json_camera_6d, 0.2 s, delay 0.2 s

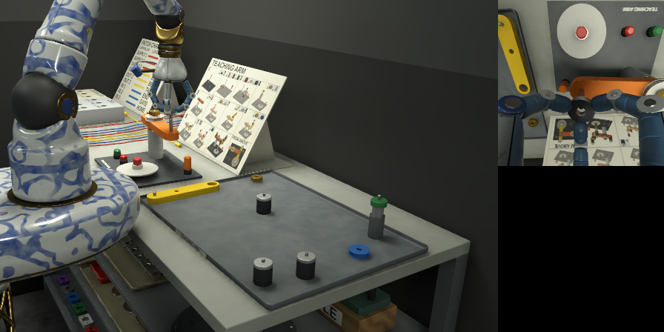R -210 -140 1410, -4 95 32, 0 -32 95, 28, tips 0 -21 132, 19 10 132, -20 11 132. Base. Camera 499, 3 -95 -32
{"arm": {"position": [-0.210, -0.140, 1.410], "rotation": [-0.999, -0.039, -0.016, -0.003, -0.316, 0.949], "gripper": 0.028, "thumb": [0.000, -0.021, 0.132], "index": [0.019, 0.010, 0.132], "middle": [-0.020, 0.011, 0.132]}, "base": [0.000, 0.000, 0.000]}

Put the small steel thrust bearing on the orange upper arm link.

{"arm": {"position": [-0.210, -0.131, 1.414], "rotation": [-0.999, -0.039, -0.016, -0.003, -0.316, 0.949], "gripper": 0.013, "thumb": [0.000, -0.017, 0.129], "index": [0.013, 0.007, 0.129], "middle": [-0.014, 0.008, 0.129]}, "base": [0.000, 0.000, 0.000]}
